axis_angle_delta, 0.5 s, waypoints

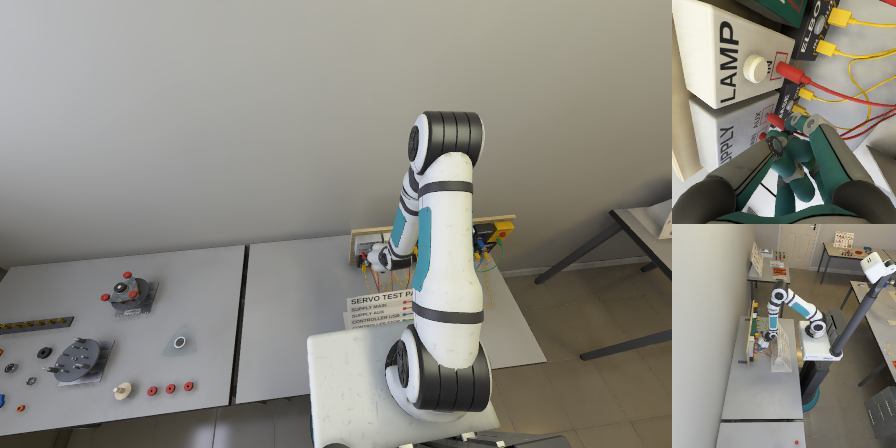R 492 -47 978, 50 4 -87, -69 63 -37, 22, tips 0 32 87, 10 1 146, -9 -8 125, -4 12 148, 18 3 102. Base. Camera 13 176 1875, 59 -9 -80, -14 -99 0

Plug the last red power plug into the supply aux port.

position: 1.2 -0.1 0.2; rotation: -0.68 0.19 0.71 0.3; gripper: 2.0; thumb: 0.0 -0.4 1.3; index: -1.4 0.0 -0.8; middle: -0.4 -1.0 -1.5; ring: 0.5 -1.4 -0.7; little: 0.1 0.3 -0.9
base: 0.0 0.0 0.0
